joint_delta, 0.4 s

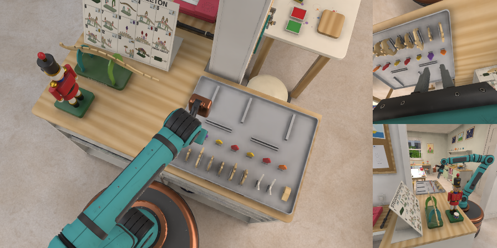R joints 15 -27 125 3 65 -14, 435 -91 205, 29 -3 -96, 4 100 -2, 26. Base. Camera 136 -189 1146, 32 13 -94, 39 -92 1

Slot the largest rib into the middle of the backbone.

R554535494479582436500
